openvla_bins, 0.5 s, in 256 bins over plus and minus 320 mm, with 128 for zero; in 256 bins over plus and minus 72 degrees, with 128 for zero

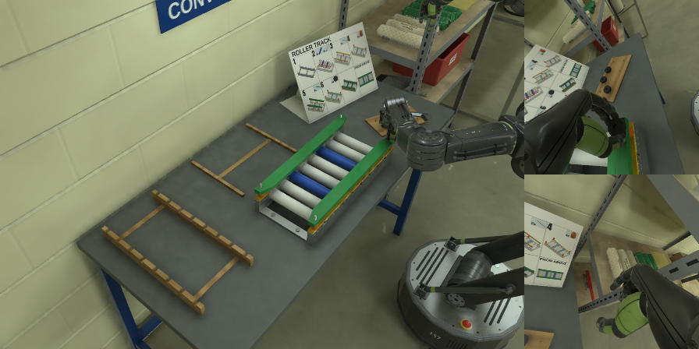R 630 -582 1752, 0 72 70, -19 -68 70, 34, tips 15 13 124, 15 81 126, 6 44 74, -10 40 66, -21 39 60. L 461 -139 1619, -1 71 70, -31 66 -68, 23, tips 21 -26 124, 24 -67 126, 6 -62 125, -10 -41 57, -21 -41 51. Base. Camera 1156, 0 -72 -70

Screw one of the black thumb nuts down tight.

128 128 128 128 128 128 91 128 128 128 128 128 128 128 128 128 128 128 128 128 128 128 128 128 128 128 128 129 72 131 140 132 129 120 130 128 122 130 128 128 128 128 128 128 128 128 128
